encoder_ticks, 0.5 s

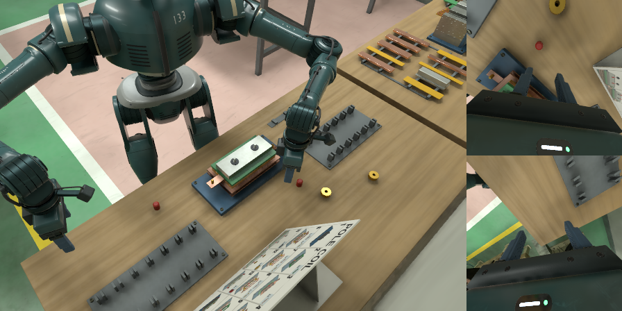R joints 82 56 -74 89 85 -99 -58, 498 -337 158, 0 0 -100, 100 0 0, 78. L joints 72 46 -74 94 78 -95 102, 491 238 88, 0 0 -100, 83 -56 0, 46. Torso joints 416. Base. Camera 968 -132 868, -58 24 -78, 37 93 1
2981,2690,1204,3065,3019,920,1389,78,2872,2573,1211,3120,2939,973,3210,46,416,0,0,2048

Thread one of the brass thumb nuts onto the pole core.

2981,2690,1204,3065,3019,920,1389,78,2850,2564,1210,2851,2916,1052,2956,46,416,0,0,2048
